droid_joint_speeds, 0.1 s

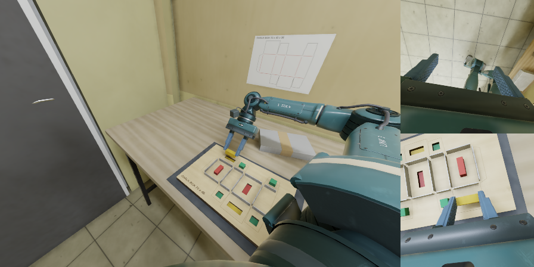R joints 93 85 -97 96 -55 88 -94, 366 -383 63, -14 56 -82, 97 24 0, 43. L joints 73 79 -56 118 -84 107 -124, 360 369 127, 0 0 -100, 30 -95 0, 110. Torso joints 328. Base. Head -34 35. Camera 102 -50 424, 68 -46 -57, -56 -83 0

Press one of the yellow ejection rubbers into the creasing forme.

[-0.03, 0.00, -0.02, 0.00, -0.01, -0.04, -0.02, 0.70, 0.00, 0.00, 0.00, 0.00, 0.00, 0.00, 0.00, 0.00, 0.000, 0.000, 0.000, 0.00, 0.00, 0.00]
